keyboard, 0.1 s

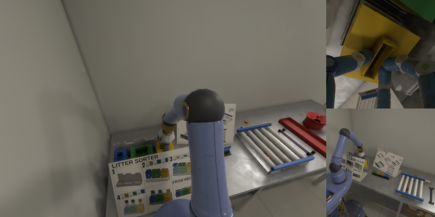R 10 677 516, -9 98 17, -22 -18 96, 13, tips 0 -21 145, 6 10 141, -5 10 141. Base. Camera 828, 0 61 79, 100 0 0

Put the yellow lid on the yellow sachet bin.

> x13 thumb 0 -4 2 index 2 5 3 middle -3 5 3
